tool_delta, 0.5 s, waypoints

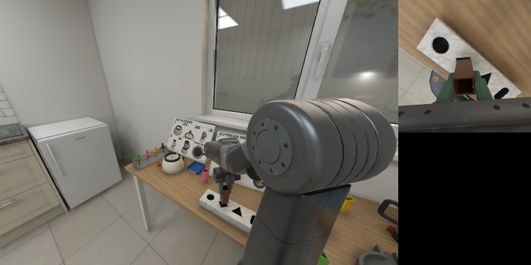R 118 474 464, 0 100 0, 98 0 19, 30. Base. Camera 595, 0 37 93, 100 0 0

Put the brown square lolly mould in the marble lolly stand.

R498496509500500501470 B500500500
